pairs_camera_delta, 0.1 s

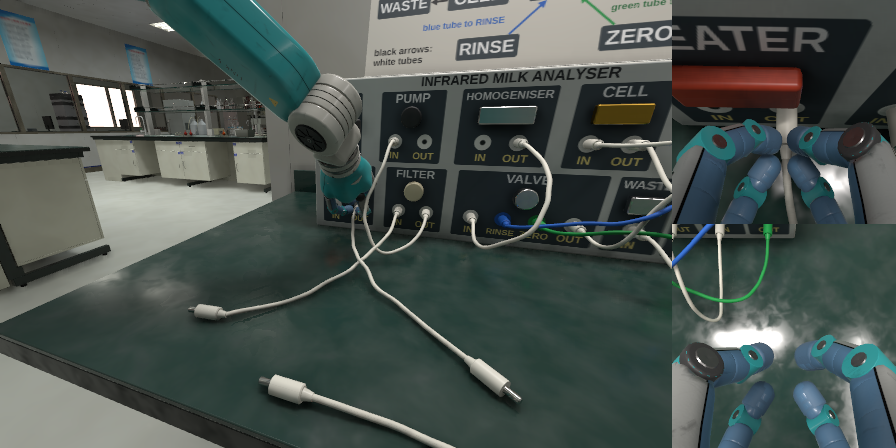R 469 -74 120, 19 60 78, 49 63 -60, 22, tips 0 -18 123, 18 0 123, 0 18 123, -18 0 123. L 35 -36 515, 22 42 88, 82 -57 7, 11, tips 0 12 121, 11 0 122, 0 -12 121, -12 0 122. Base. Head 19 19. Camera 197, 0 -95 -33

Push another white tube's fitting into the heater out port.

R: position x=+0 y=+0 z=+0 grip=+1 thumb thumb_x=+0 thumb_y=+0 thumb_z=+0 index index_x=+0 index_y=+0 index_z=+0 middle middle_x=+0 middle_y=+0 middle_z=+0 ring ring_x=+0 ring_y=+0 ring_z=+0 | L: position x=-4 y=-5 z=-5 rotation rx=-0.1 ry=+0.1 rz=+0.0 grip=+13 thumb thumb_x=+0 thumb_y=+6 thumb_z=+1 index index_x=+7 index_y=+0 index_z=+2 middle middle_x=+0 middle_y=-6 middle_z=+2 ring ring_x=-7 ring_y=+0 ring_z=+1
